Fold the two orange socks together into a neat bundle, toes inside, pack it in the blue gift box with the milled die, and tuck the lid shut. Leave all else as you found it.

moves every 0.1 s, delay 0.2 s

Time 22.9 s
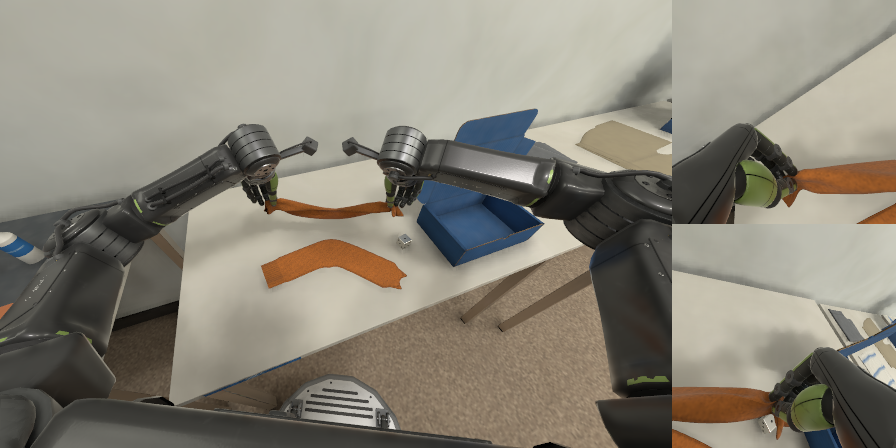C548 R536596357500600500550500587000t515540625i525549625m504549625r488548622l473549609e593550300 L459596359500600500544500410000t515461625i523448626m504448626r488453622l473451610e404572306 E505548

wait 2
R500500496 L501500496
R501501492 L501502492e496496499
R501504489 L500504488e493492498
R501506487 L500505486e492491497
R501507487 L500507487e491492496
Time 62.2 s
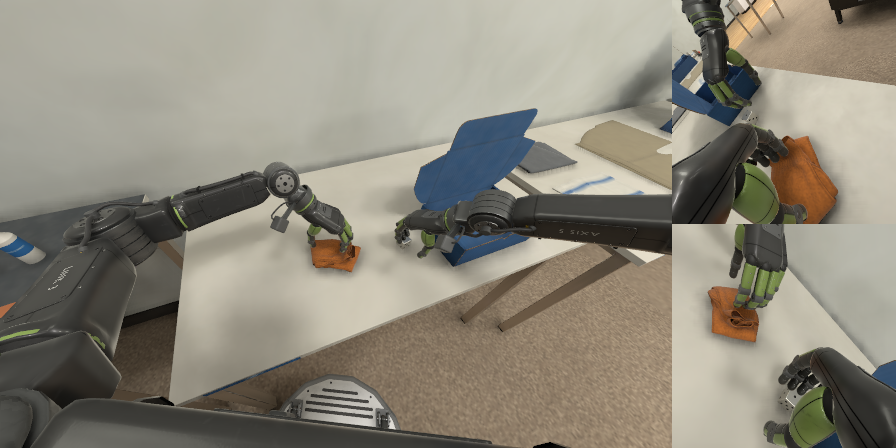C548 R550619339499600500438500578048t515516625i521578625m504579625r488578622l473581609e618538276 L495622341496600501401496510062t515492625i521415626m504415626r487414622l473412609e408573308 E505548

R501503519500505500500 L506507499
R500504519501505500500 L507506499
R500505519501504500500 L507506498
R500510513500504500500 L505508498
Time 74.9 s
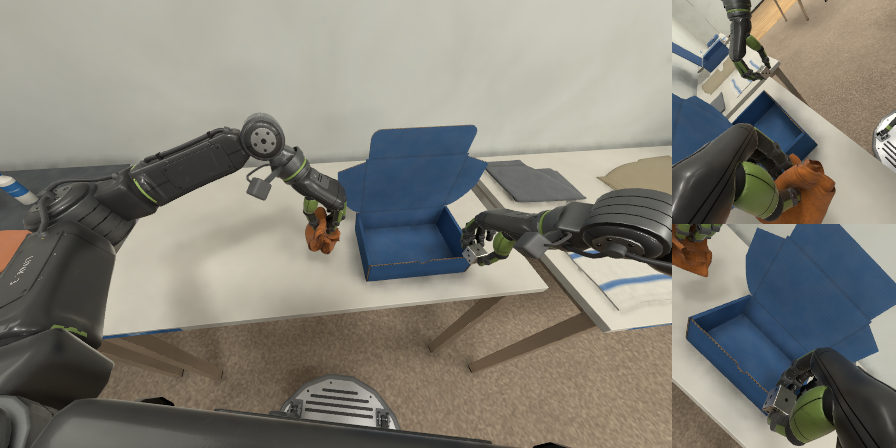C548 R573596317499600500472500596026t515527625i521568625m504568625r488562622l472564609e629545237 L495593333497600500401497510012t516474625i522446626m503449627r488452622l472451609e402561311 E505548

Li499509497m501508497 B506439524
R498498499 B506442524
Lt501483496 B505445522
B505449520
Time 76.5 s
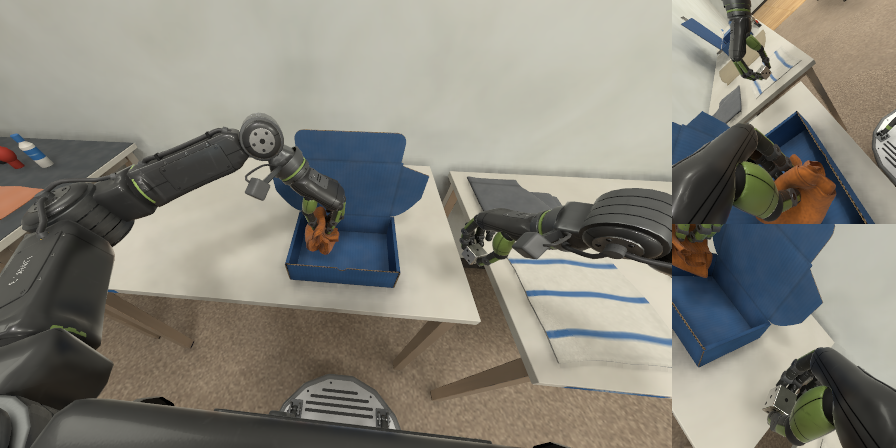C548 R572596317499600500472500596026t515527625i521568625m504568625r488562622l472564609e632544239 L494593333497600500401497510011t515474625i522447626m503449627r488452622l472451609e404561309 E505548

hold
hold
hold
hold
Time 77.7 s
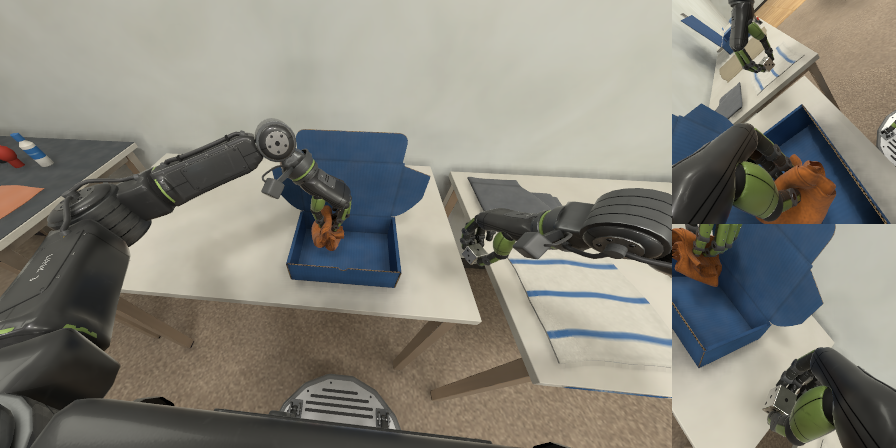C548 R573596317499600500472500596026t515527625i521568625m504568625r488562622l472564609e633545238 L498598339497600500401497510011t515474625i522447626m503449627r488452622l472451609e409563311 E505548

L503516505
L502516505
L500517503
L499518502
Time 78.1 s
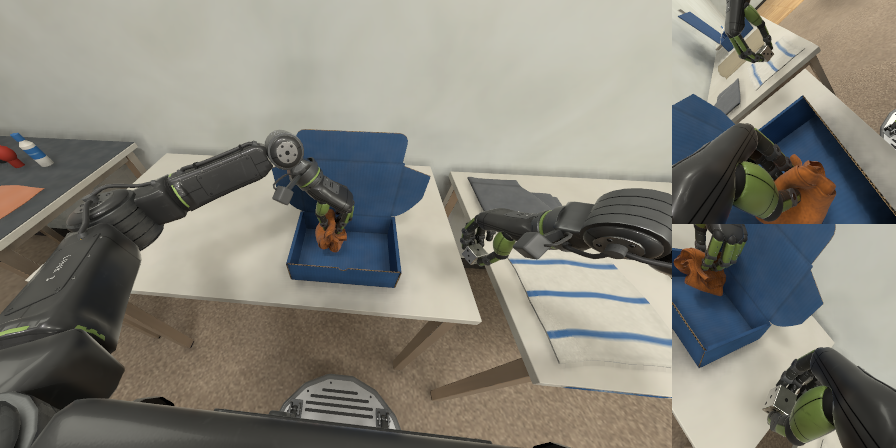C548 R573596317499600500472500596026t515527625i521568625m504568625r488562622l472564609e633545238 L500605343497600500401497510011t515474625i522447626m503449627r488452622l472451609e412566312 E505548

L499518501
L499518500
L499518500
L499518499e501506499
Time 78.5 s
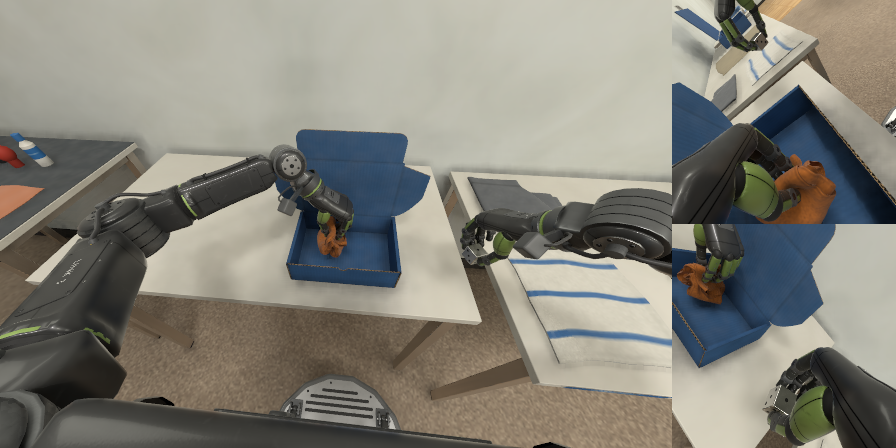C548 R573596317499600500472500596026t515527625i521568625m504568625r488562622l472564609e633545238 L500613344497600500401497510011t515474625i522447626m503449627r488452622l472451609e413570311 E505548

Rt500510498i500494499m500496499 L500516499
L500514499
L499512499
L498509500
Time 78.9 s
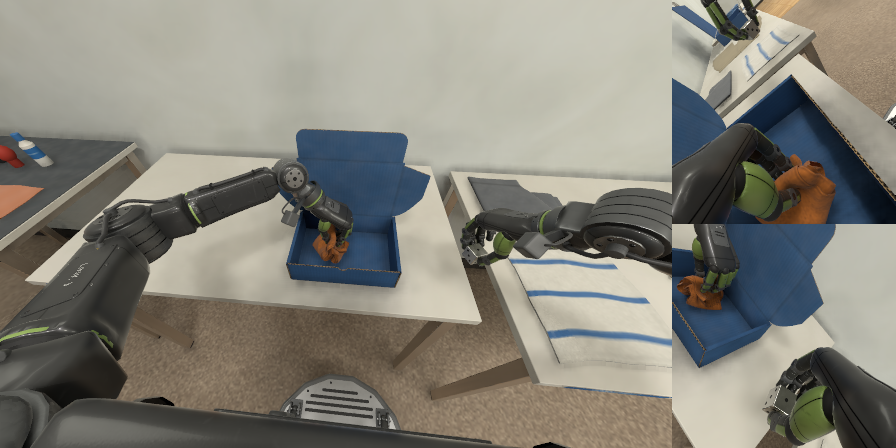C548 R573596317499600500472500596026t515527625i521568626m504568625r488562622l472564609e633545238 L500621344497600500401497510011t515474625i522447626m503449627r488452622l472451609e413573311 E505548

L499504500
L499501499
hold
hold
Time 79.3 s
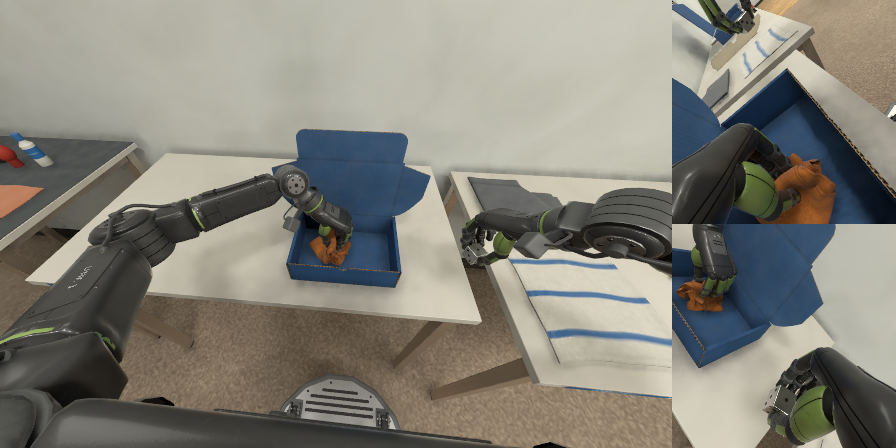C548 R573596317499600500472500596026t515527625i521568626m504568625r488562622l472564609e633545238 L500624344497600500401497510011t515474625i522447626m503449627r488452622l472451609e414575310 E505548

hold
L499503500
L499507501
L500509501
L500508501
L499508501
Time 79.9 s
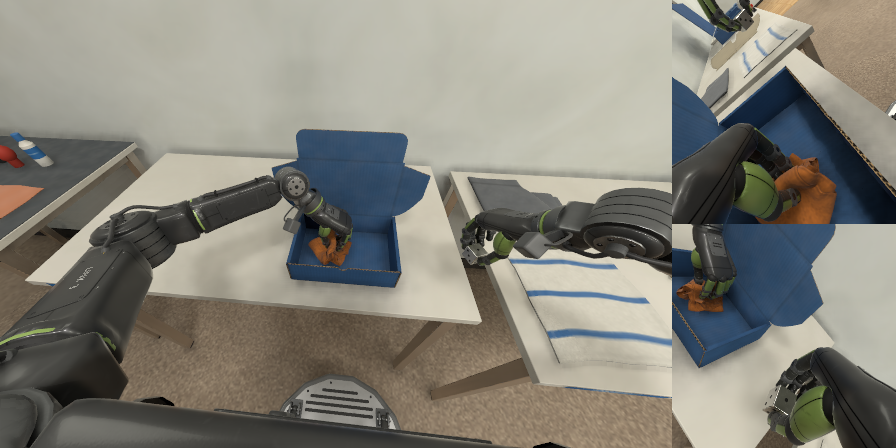C548 R573596317499600500472500596026t515527625i521568626m504568625r488562622l472564609e633545238 L500626344497600500401497510011t515474625i522447626m503449627r488452622l472451609e414576310 E505548

L499508501i499508497
L499506501
hold
hold
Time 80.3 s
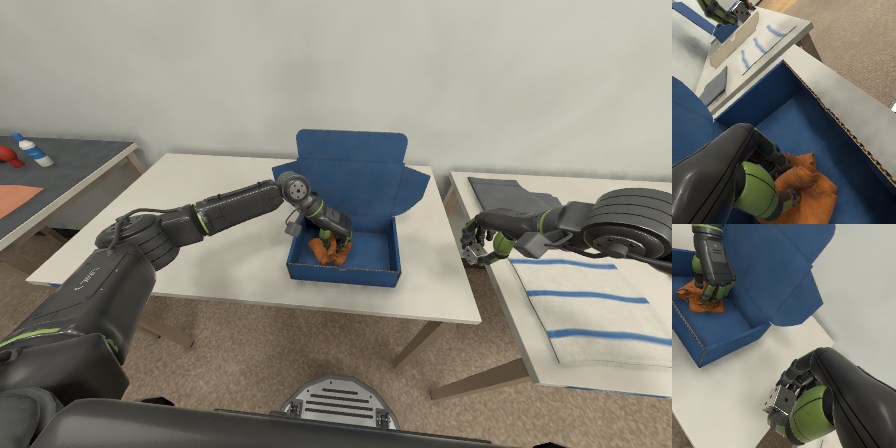C548 R573596317499600500472500596026t515527625i521568626m504568625r488562622l472564609e633545239 L500629345497600500401497510011t515475625i522447626m503450627r488452622l472451609e415578310 E505548

hold
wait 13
L498504500500500499500t501483496i499507498m501506497
L498505500500500498500t500491498i500496500m501495499r499490502l498491502
L498505500t500506499i500476502m500479500r499475502l498475502
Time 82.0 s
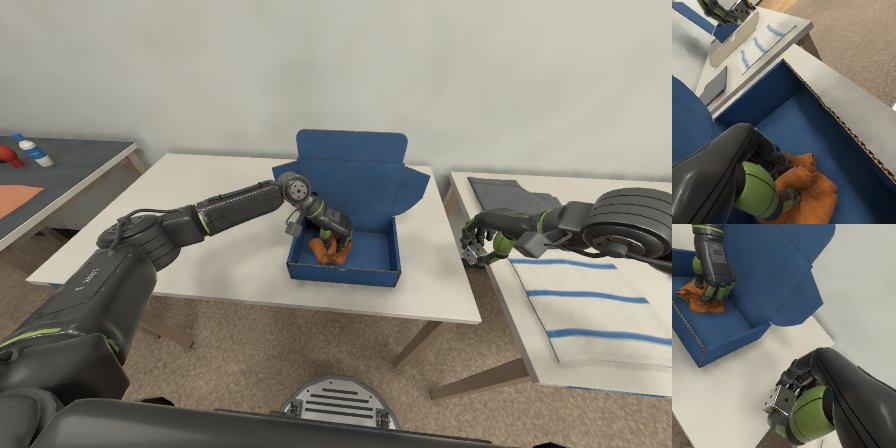C548 R573596317499600500472500596026t515527625i521568626m504568625r488562622l472564609e633544239 L500630345498600500401498510011t515475625i522448626m503450627r488452622l472451609e415578310 E505548

L499505500t499515499i499470499m501471499r499465501l500467500
Lt499518499i499472498m501476499r501477499l502474498
Lt499515499i499477497m501479498r501487498l502486498
Lt500510499i499483498m501483498r501491497l502494499
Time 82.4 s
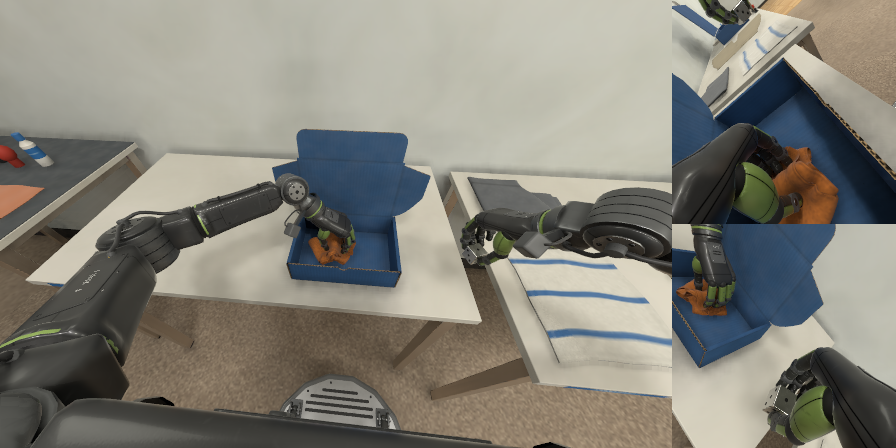C548 R573596317499600500472500596026t515527625i521568626m504568625r488562622l472564609e633544239 L500630346499600501400499510040t515483625i521428626m504428626r487424624l470423611e415579310 E505548

Rt501509498 Lt500507499m501485498r501492498
Lt500504500
Lt500500501i500500501m500495501r500504500l500503500
Lt500492501i501507502m499504502r499506501
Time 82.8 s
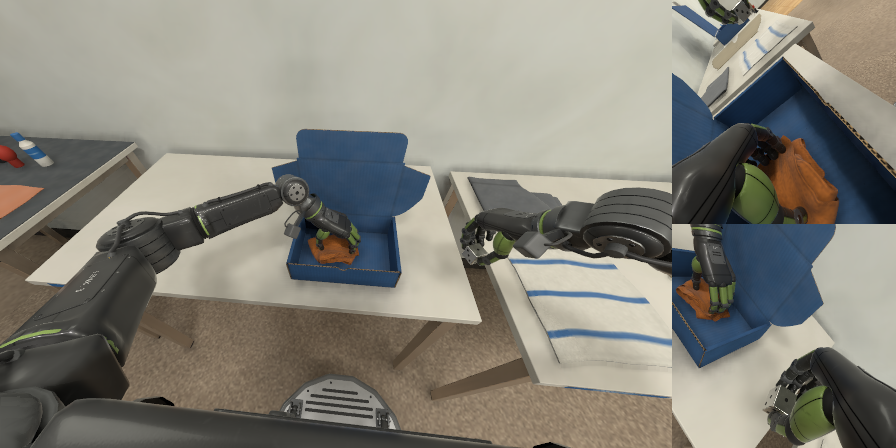C548 R573596317499600500472500596026t515527625i521568626m504568625r488562622l472564609e633544239 L500631346500600501400500510071t515495623i520409624m505409623r488412621l473413610e415579309 E505548

Lt501487500i501510501m499507502r499506501
L499501499t501488500i501509501
Lt500491499i500507500m500505500r500503500l500501500
Li500507500m500505500r500504500l500504500
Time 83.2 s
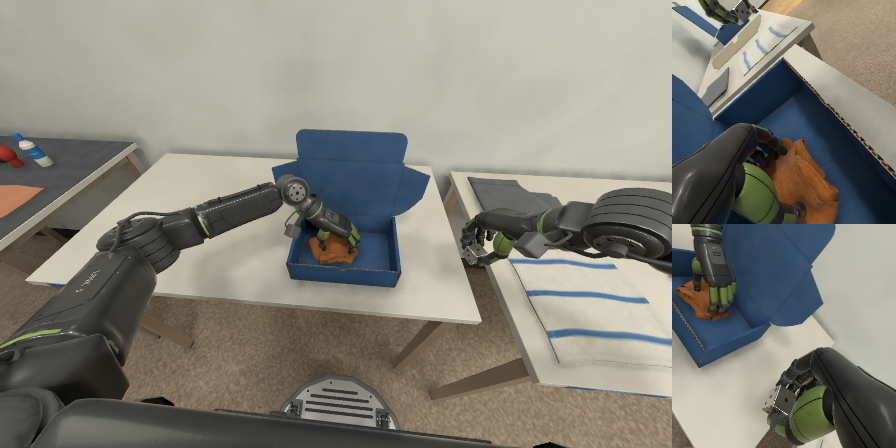C548 R573596317499600500472500596026t515527625i521568626m504568625r488562622l472564609e633545239 L501631346500600501400500510059t515487624i521415625m504412625r487417621l473416610e415579309 E505548

Lt500498500r500505500l500504500
Lm500504500r500505500l500504500
Ll500503500
Lt500501500m500502501r500503500l500503500
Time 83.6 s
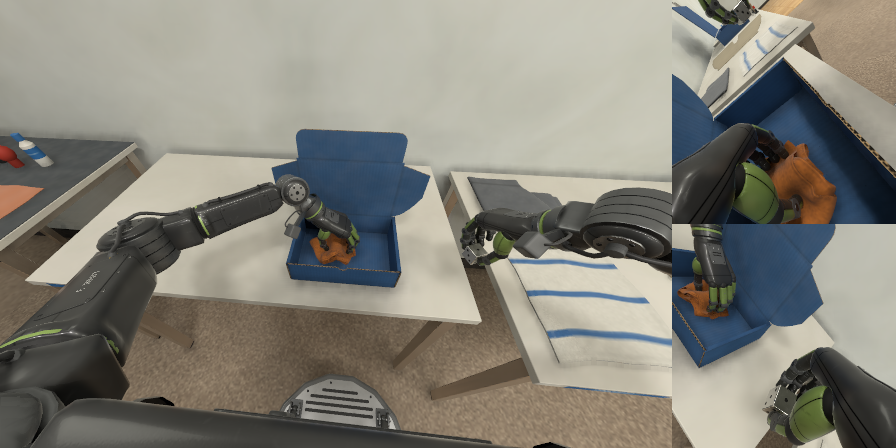C548 R573596317499600500472500596026t515527625i521568626m504568625r488562622l472564609e633544239 L501631346500600501400500510049t515482624i521420625m504417625r487422621l473420610e415579309 E505548

Lm500502501
Lr500502500
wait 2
L497504499500500500500t500501500l500501500
L497505499500500499500
hold
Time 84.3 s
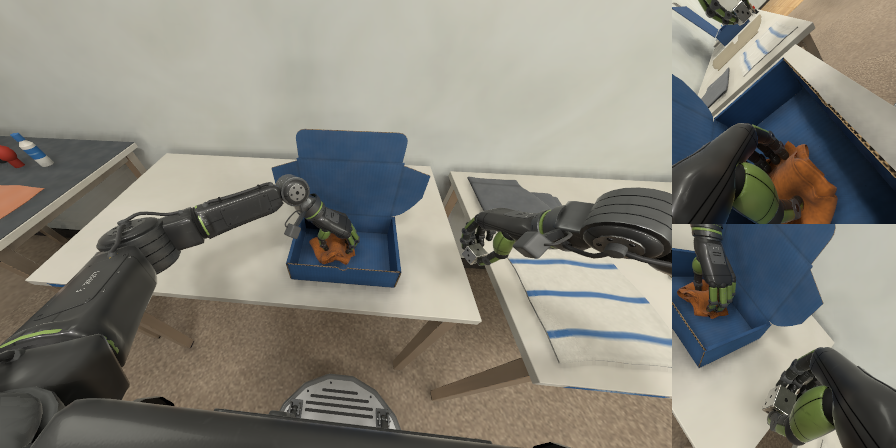C548 R572596317499600500472500596026t515527625i521568626m504568625r488562622l472564609e633544239 L501631346500600501400500510048t515483624i521421625m504419625r487425621l472423610e415579309 E505548

hold
L497504499499500501500
Lt500503500i500499500m500499500r500498500l500497500
Lt500509501i500492501m500494501r500490501l500492500
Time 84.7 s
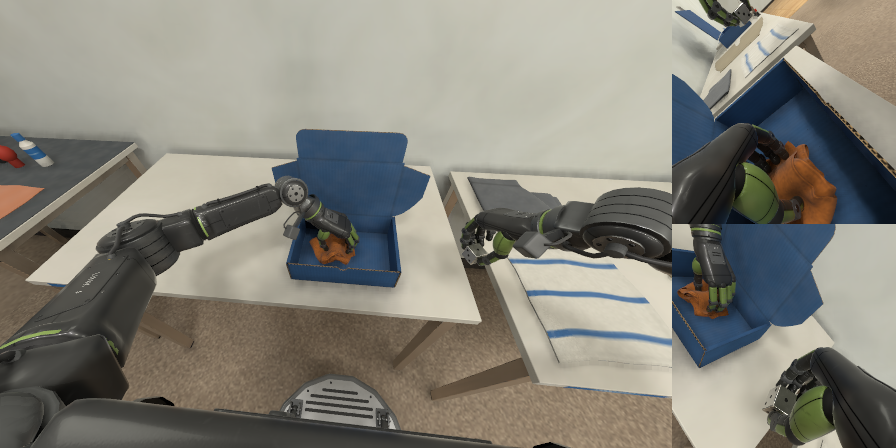C548 R572596317499600500472500596026t515527625i521568626m504568625r488562622l472564609e633544239 L501631346502600501401502510049t515484624i521421625m504419625r487425621l472424610e414580309 E505548

Lt500515500i500487500m500489500r500483501l500485499
L497503499t500514500i500487500m500488500r500483500l500485497
Lt500512500i500489500m499489500r500487499
Lt500509499i500493499m499493500r500491498l500496498
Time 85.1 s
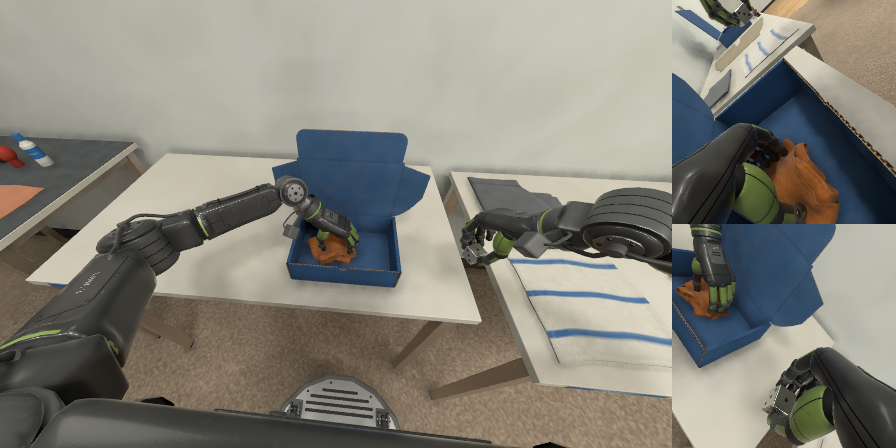C548 R573596317499600500472500596026t515527625i521568626m504568625r488562622l472564609e633544239 L500631346502600500401502510066t515493625i521412626m504412625r487413623l472411609e414580309 E505548

Lt500507499i500496499m499495500r500496499
Lt500506499m500497500r500501500
Lr500503501
Li501500500
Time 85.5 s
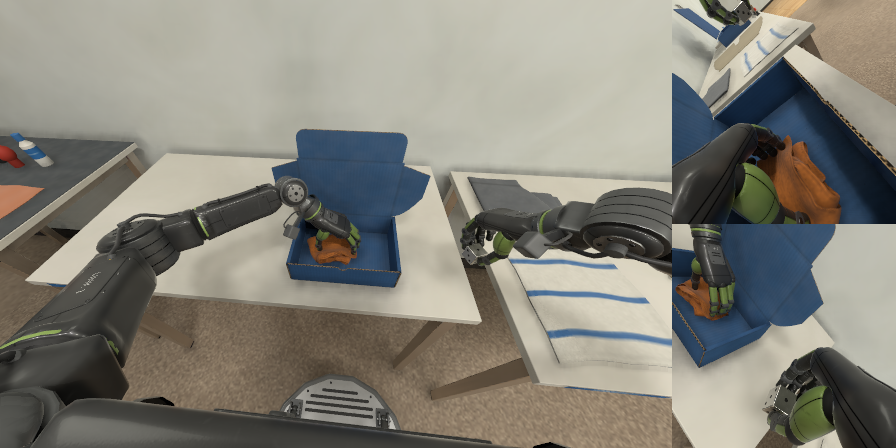C548 R573596317499600500472500596026t515527625i521568626m504568625r488562622l472564609e633544239 L500631346501600500400501510081t515500624i521404625m504405625r487402621l473408608e414580309 E505548

Li501501500m501500500
Lt500503500i500502501r500501500
Lt500502500
Lt500501500i500502501m500500501
Lt500496500i500504500m500501500r500506500l500501500
Lt500490501i500506500m500503500
Lt500489501i500506500
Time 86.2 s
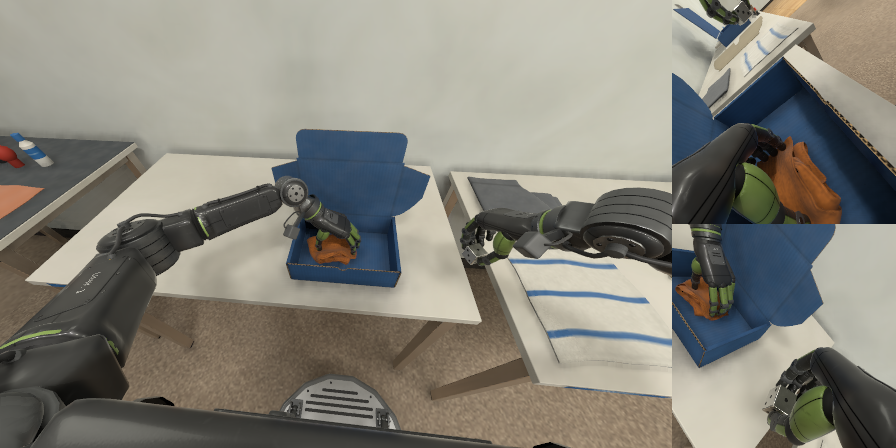C548 R572596317499600500472500596026t515527625i521568626m504568625r488562622l472564609e633544239 L500631346501600500400501510082t515502624i521405626m504405625r487405622l473408608e414580309 E505548

Lm500503500r500503500l499499500
Lt500496500r500503500
Lt500499499r500503500l499499500
Lr500503500
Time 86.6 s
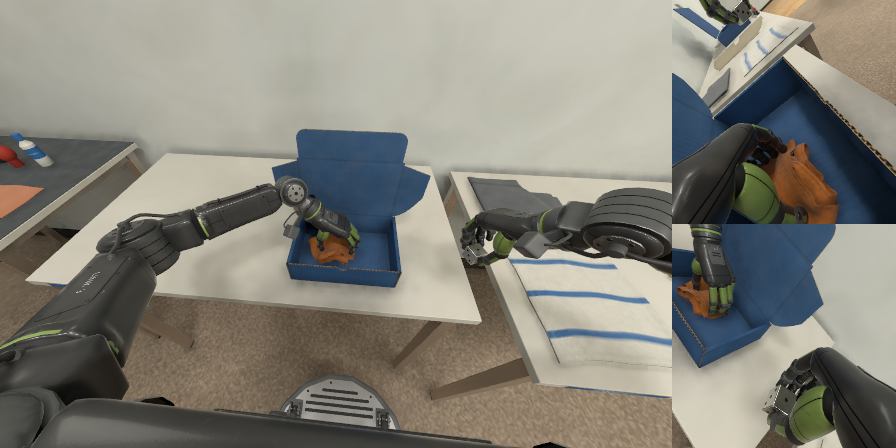C548 R573596317499600500472500596026t515527625i521568626m504568625r488562622l472564609e633544239 L500631346501600500400501510070t515494625i521410625m504408625r488411622l473412610e414580309 E505548

Lm500501500r500503500l500502500
Li500502500m500502500r500504500l500503500
hold
hold
Li500502500r500502500l500501500
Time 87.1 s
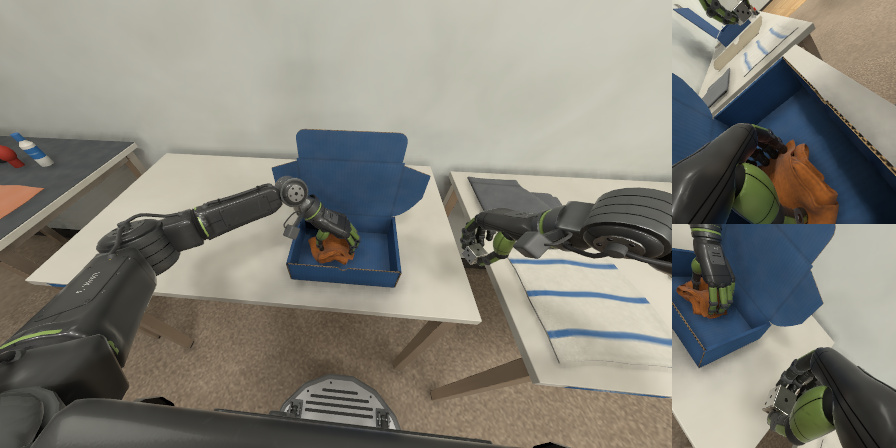C548 R573596317499600500472500596026t515527625i521568626m504568625r488562622l472564609e633544239 L500632346501600500400501510070t515495624i521410625m504410625r488414622l473414610e414580309 E505548

hold
hold
Lm500501500r500502500
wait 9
R498499500
R492499503 L498497499
R486500506500499500500 L498491499
R479501510 L499485499
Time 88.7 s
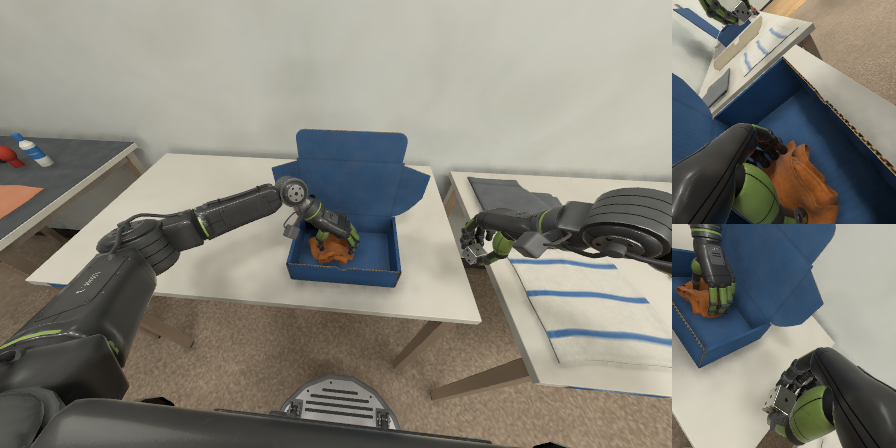C548 R572596318499600500472500596026t515527625i521568626m504568625r488562622l472564609e633544239 L500631346501600500400501510069t515495624i521412625m504411625r488416622l473415609e414580309 E505548

R474501512500499500500 L499480499i500501500r500501500l500501500
R473502512 L498478499t500499500i500501500m500501500r500501500
R473502512501499500500 L497478498t500504500i500495500m500496500r500490500l500494499e496486503
R473502513501498500500 L495479496t500506500i500493500m500494500r500488500l500489497e495487502
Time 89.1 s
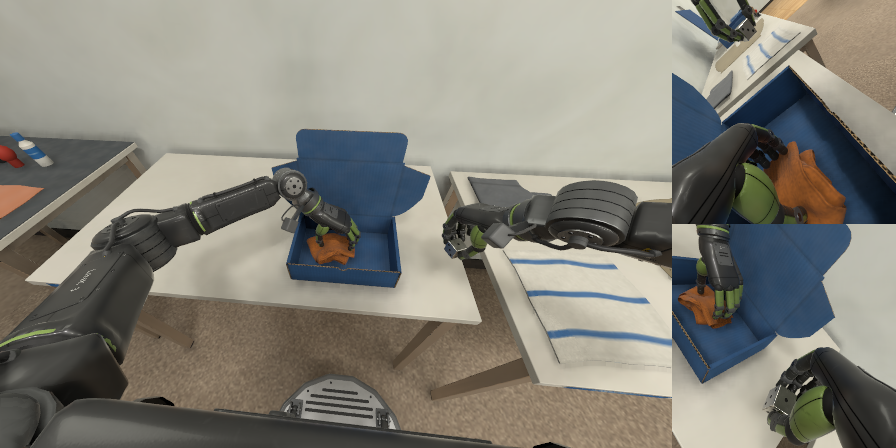C548 R563597322499600500470500595026t515527625i521568626m504568625r488562622l472564609e630539249 L500625345501600500400501510067t515494624i521413625m504412625r488417622l473416610e414578309 E505548

R473501514 L494479495
R472501514500499500500 L492480494500500501500
R472501513500498500500e480490531 L491482493l500498500
R478502510 L493486494
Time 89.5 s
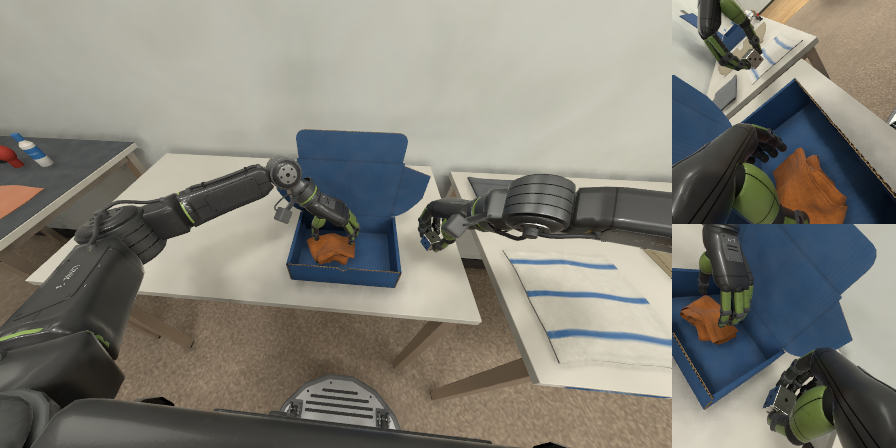C548 R552598329499600500468500595026t515527625i521568626m504568625r488562622l472564609e625535263 L498617344501600500400501510078t515499624i521406625m504406625r488406622l472406607e411573310 E505548

R485501506 L494490495
R493499502501500500500 L497494496
hold
R500499499
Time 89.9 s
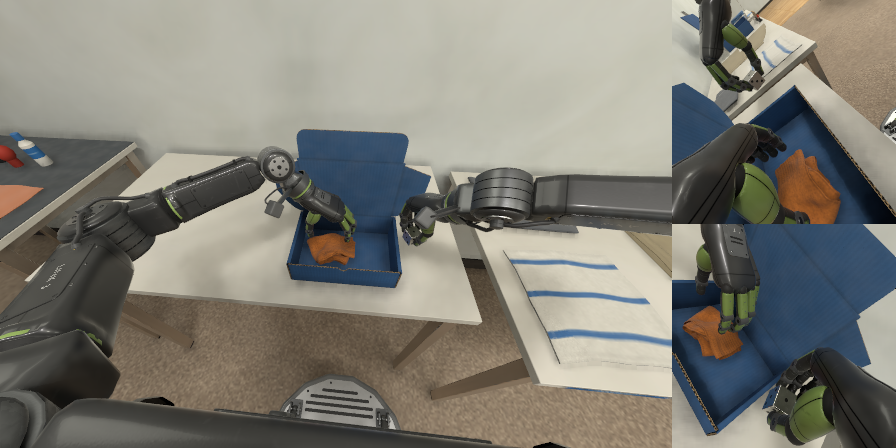C548 R544599332499600500467500594026t515527625i521568626m504568625r488562622l472564609e618532273 L496612342500600500400500510079t515500624i521406625m504406625r488406622l472405607e408570309 E505548

hold
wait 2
L500503500t500487500i500512500m500512500r500512500l500510502
L501508501499500500500l500511502
L501513501498500500500t500488500i500511500m500512500r500511500l500512501
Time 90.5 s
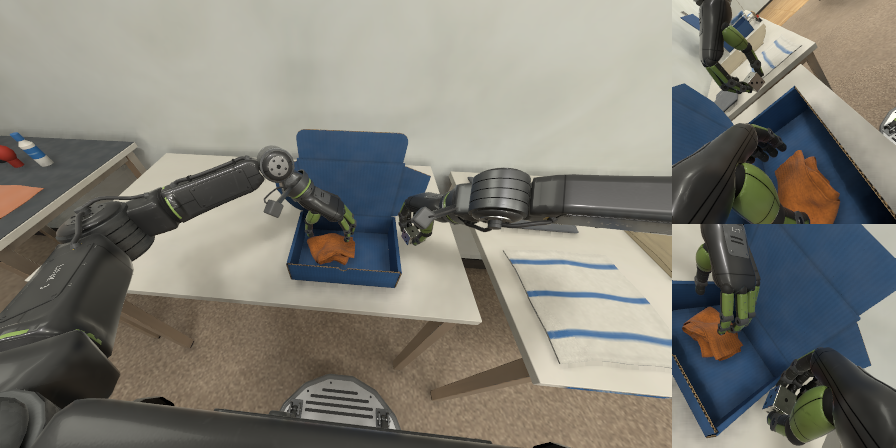C548 R544599333499600500467499594026t515527625i521568626m504568625r488562622l472564609e618532274 L495611342500600500400500510079t515500624i521406625m504406625r488406622l472405607e408570309 E505548

L502516502497500500500t500489500i500512500m500512500r500512500l500513500
L501518502t500490500i500512500m500512500r500512500l500513500
L501519502498500500500t500491500i500512500m500511500r500512500l500512500
L500518501t500491500i500512500m500511500r500512500
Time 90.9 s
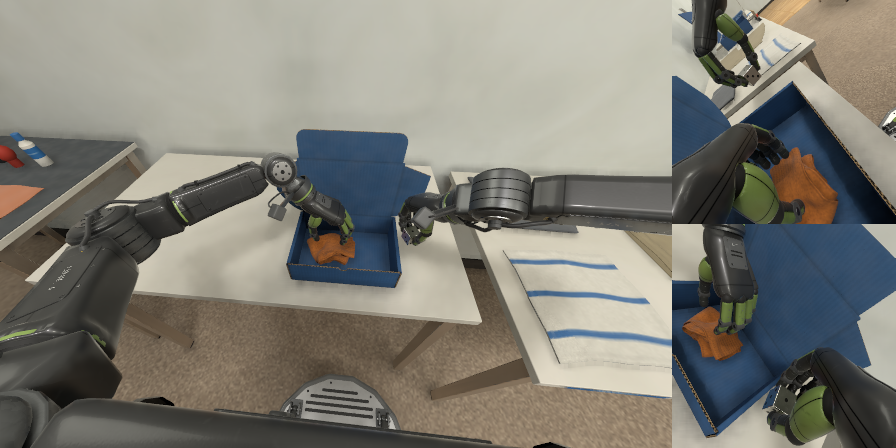C548 R544599333499600500467499594026t515527625i521568626m504568625r488562622l472564609e618532274 L496617343500600497400500510049t515485624i521421626m504421625r488421622l472421609e410573309 E505548

L501518499t500491500i500506500m500506500r500506500l500505500
L502517499t500492500i500505500m500505500r500505500l500504500
L505515498t500496500m500503500
L506509498t500500499m500500501r500506500l500506500
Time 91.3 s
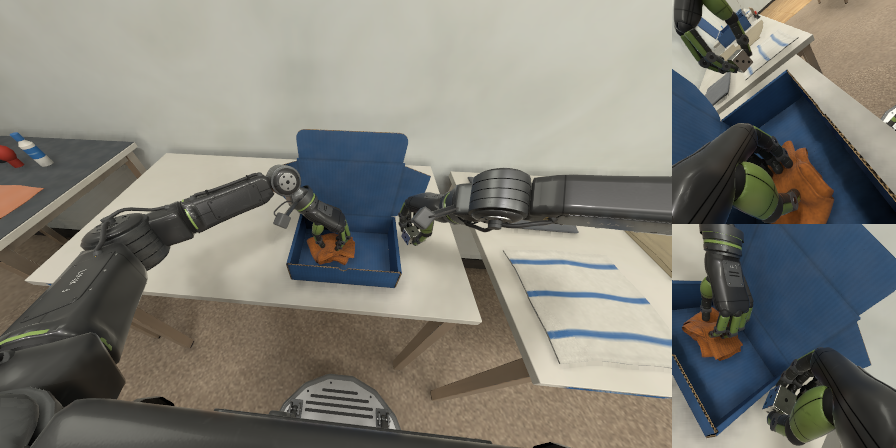C548 R544599333499600500467499594026t515527625i521568626m504568625r488562622l472564609e618532274 L497625343500600495400500510023t515473624i521436626m504435625r488435622l472433609e412577308 E505548

L507503498t501495499i500505499m500501500r500506500l500506500
L505501498t501490497i499507498m500502499r500505500l500505500
hold
L500500499
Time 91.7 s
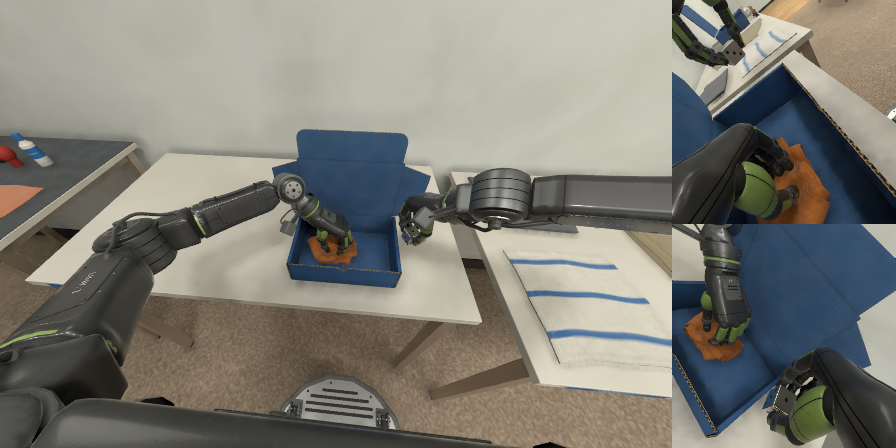C548 R544599333499600500467499594026t515527625i521568626m504568625r488562622l472564609e618532274 L499630343500600495400500510016t515470624i521439625m504438625r488441622l472439609e414579309 E505548

Lt500495499m500501500r500501500l500501500
hold
L500498499
L500492499t500499499i500498500m500499500r500498500l500497500e500494502
L499485498t499505501i501493501m500496501r500493500l500492500e498490503
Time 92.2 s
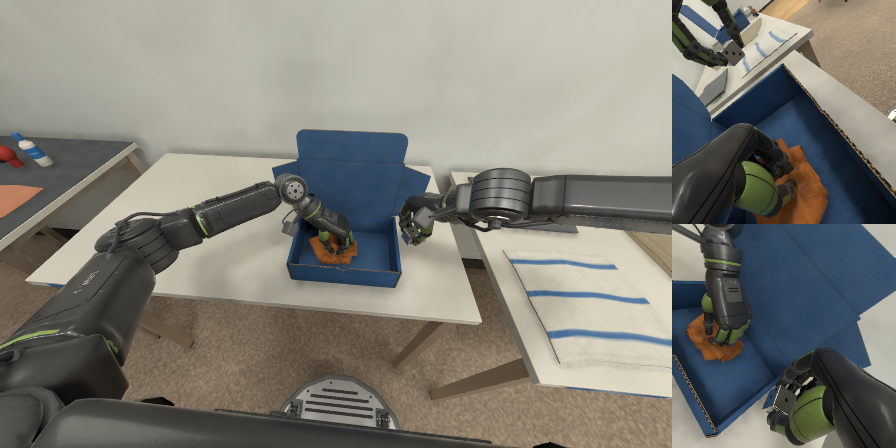C548 R544599333499600500467499594026t515527625i521568626m504568625r488562622l472564609e618532274 L500630343500600495400500510007t516464623i520444624m504440624r487443622l472442609e414579309 E505548

L499481498t499509502i501490501m500494501r500491499l500492500
L499481497t499509502m500495501r500492500l501492500
L499480498r500495500
L499483498
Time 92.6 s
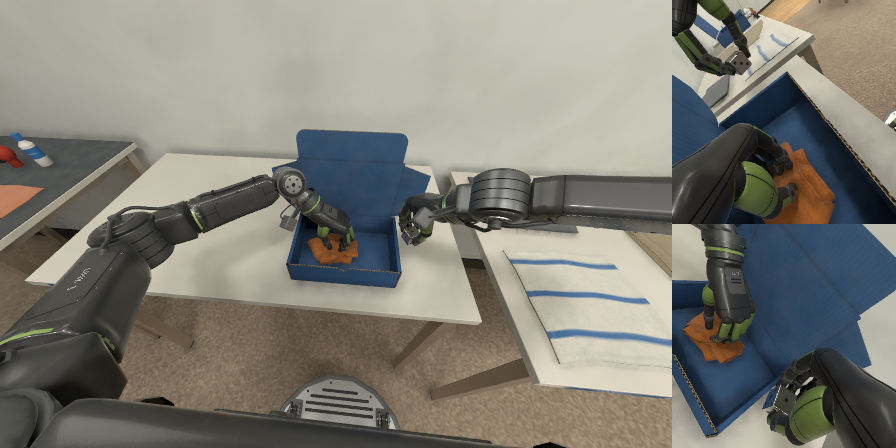C548 R544599333499600500467500594026t515527625i521568626m504568625r488562622l472564609e618532274 L500624343500600495400500510019t515469624i521436625m504435625r487436621l472434609e413576309 E505548

L499489499l500499500
L499495499
hold
hold
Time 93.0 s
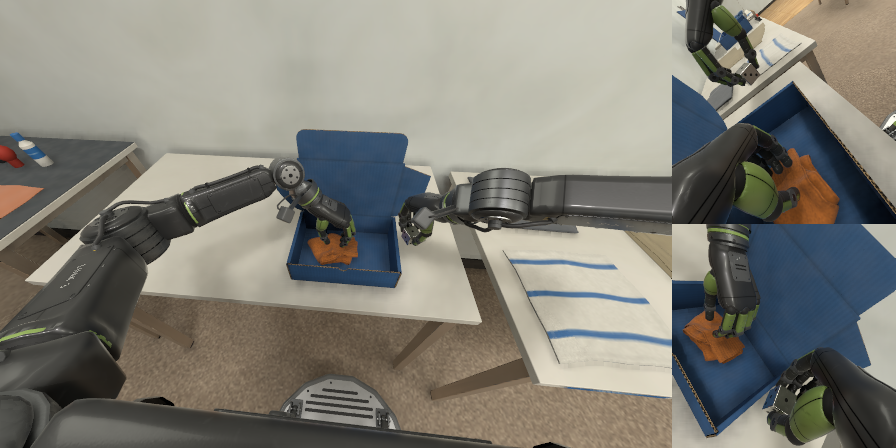C548 R544599333499600500467499594026t515527625i521568626m504568625r488562622l472564609e618532274 L499618342500600495400500510024t515473625i521433625m504434625r487433622l473431609e413573310 E505548

hold
R497499500 L496490498499498499500t500506500i500494500m500494500r500495500l500494500
R493499501 L491479496497496498500t500517500i500483500m500484500r500484500l500483500
R490499502 L484469496496493497500t500528500i500472501m500476501r500475500l499475498
R488499503 L480465495495491496500t501529499i500470499m500469500r500473501l499475494
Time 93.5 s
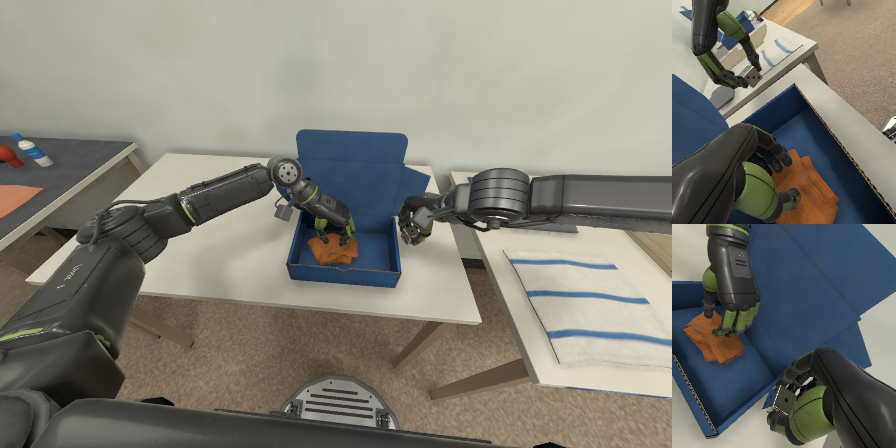C548 R543599333499600500467499594026t515527625i521568626m504568625r488562622l472564609e617532274 L498615342501600494400501508031t515476625i521430625m504430625r487430622l473427609e412573310 E505548

R487500504 L479470496494489495500t501523498i500481499m500475499r500479499l500484494
R487501504 L480480497493488495500t500513498i500491499l501492496
R488501504 L481487498493488495500i500496499r500493499l500494497
R488502504 L483490498493488494500m500499500e480498485
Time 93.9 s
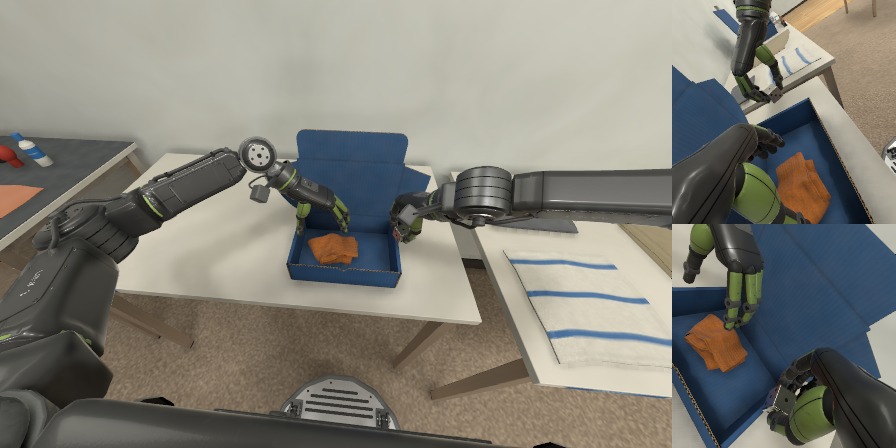C548 R539600335500600500467500594026t515527625i521568626m504568625r488562622l472564609e614532279 L492604340507599488400507496093t515507624i521398625m504399626r487400623l472401605e403569306 E505548

R488503504 L483492499494487494500e481497485
R489503504500500500500 L483494499493487495500
R490504504 L482494500493488495500
R491506505 L481494500493488494500
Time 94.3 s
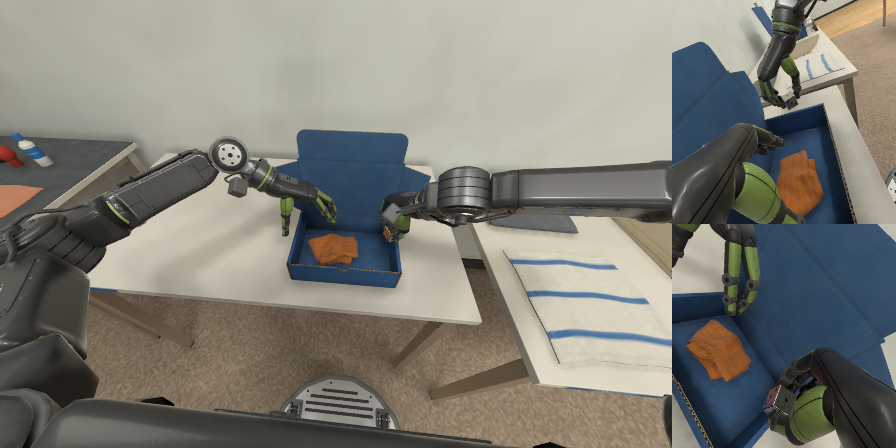C548 R533602337500600500467500594026t515527625i521568626m504568625r488562622l472564609e610532284 L484599340520596480405514474096t515512623i521397625m504394625r487393622l472396603e394568299 E505548

R491508504 L481494501494487494500
R492509503 L481495501494487495500
R494509501 L482495501493488495500
R496509501 L482496501493488494500
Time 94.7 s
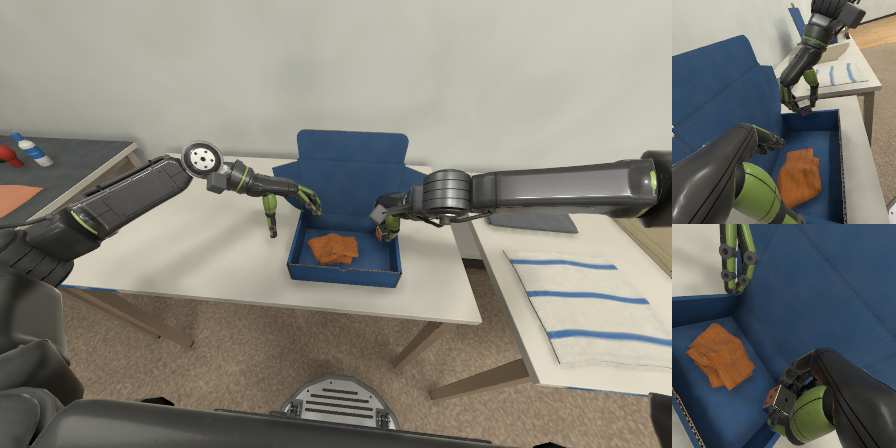C548 R529605339500600500467500594026t515527625i521568626m504568625r488562622l472564609e606533288 L476597340532592475413518455096t515512623i521397625m504394625r487393622l472396603e387568292 E505548

R497510502 L483498502493488494500
R497512501 L484499504494488495500
R498512500e495505505 L485499505494487495500
R500513500 L485499505493487495500
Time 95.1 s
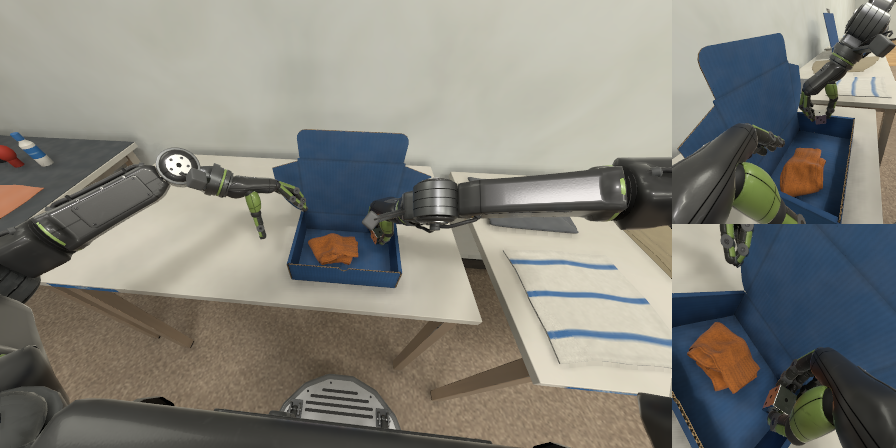C548 R527610341500600500467500594026t515527625i521568626m504568625r488562622l472564609e604536291 L469596342544586473424519438096t515512623i521397625m504394625r487393622l472396603e381567284 E505548

R501512500 L486500505493488495500
R500511499 L486500505494488495500
R501511499 L486500505494488494500
R501512499 L486500505493488494500
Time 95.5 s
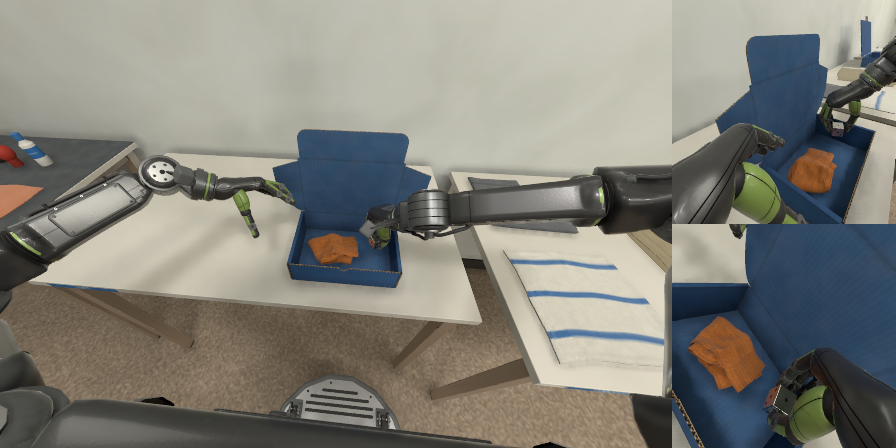C548 R527615341500600500467500594026t515527625i521568626m504568625r488562622l472564609e603539292 L463595344556579474439518423096t515512623i521397625m504394625r487393622l472396603e377566278 E505548

R501512499 L486500506493487495500
R501512499 L487500506494487495500
R501512499 L487501505494488495500
R501512499 L486501505494488495500
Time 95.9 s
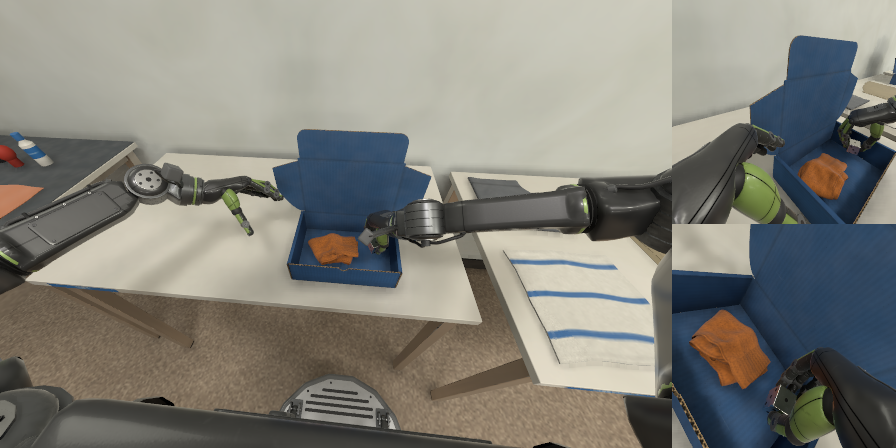C548 R527621341500600500467500594026t515527625i521568626m504568625r488562622l472564609e602543293 L457596348566571478456514411096t515512623i521397625m504394625r487393622l472396603e374565273 E505548

R502512499 L486501505493487494500
R502512500 L486502505493487494500
R501511500 L488501505494489495500
R500510499500500500500 L489501505495490496500
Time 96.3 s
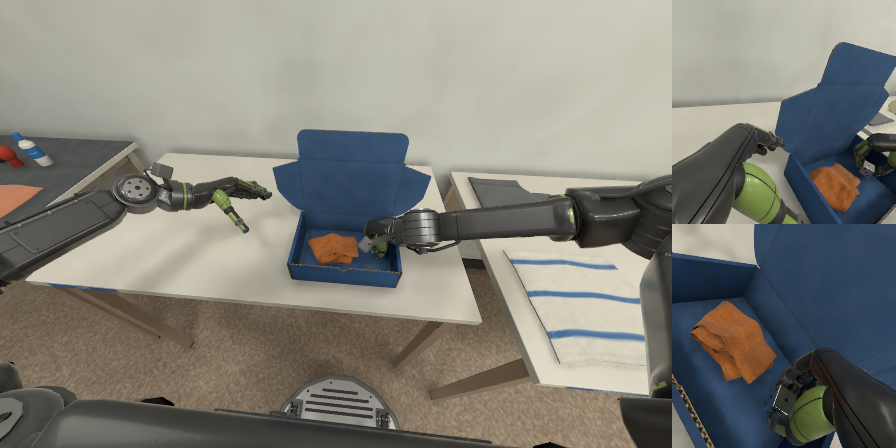C548 R527627341500600500467500594026t515527625i521568626m504568625r488562622l472564609e602547294 L451596351576563485475507404096t515512623i521397625m504394625r487393622l472396603e372563269 E505548

R501507499 L492501503496492497500
R501505499 L494501502497494498500
R501502499 L497500500
hold
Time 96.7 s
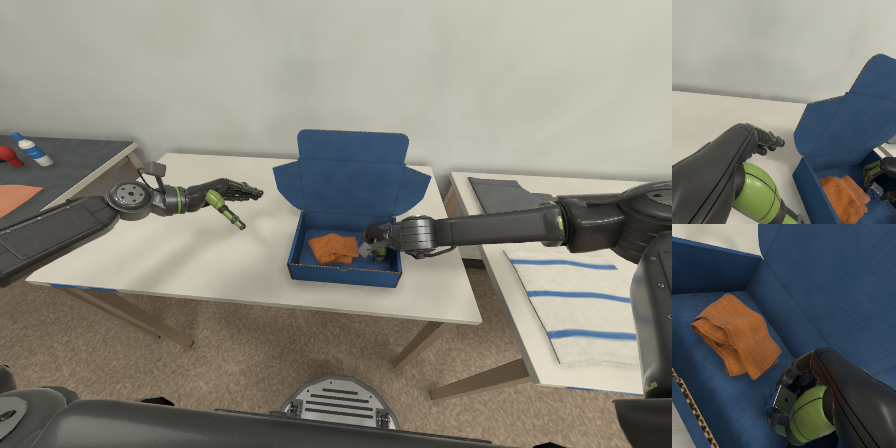C548 R527631341500600500467500594026t515527625i521568626m504568625r488562622l472564609e601550295 L447597353581558491487502401096t515512623i521397625m504394625r487393622l472396603e371562266 E505548

L501499499500500500500
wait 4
L503498499
hold
hold
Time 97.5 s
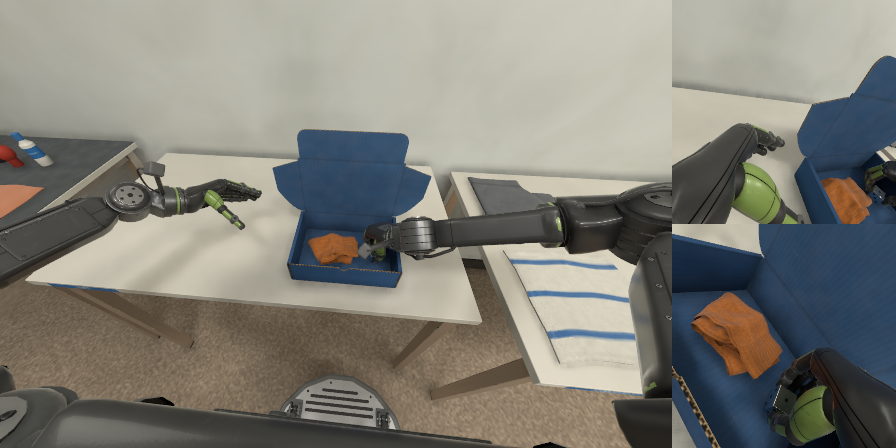C548 R527631341500600500467500594026t515527625i521567626m504568625r488562622l472564609e601550295 L446597353581557492490500401096t515512623i521397625m504394625r487393622l472396603e371562265 E505548

hold
Rt500506499i500496499m500497499
Rt500501500i500499500m500499500
Rt500498500i500502500m500502500r500502500l500502500
R501500499t500496500i500504500m500504500r500504500l500504500
Rt500492500i500508500m500508500r500512500l500511500
Rt500492500i500507500m500507500r500513500l500513500
hold
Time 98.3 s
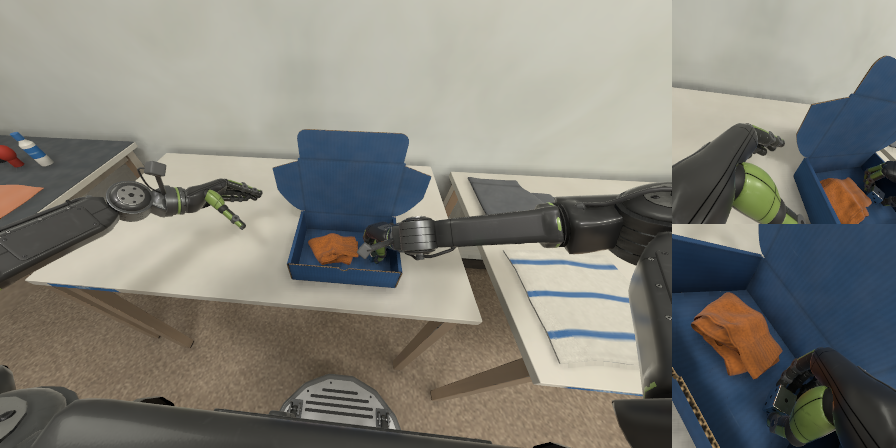C548 R527631341500600500467500594030t515524625i521570626m504570625r488564622l472566609e601550295 L446597353581557492490500401096t515512623i521397625m504394625r487393622l472396603e371562266 E505548

Rt500498500
hold
hold
hold
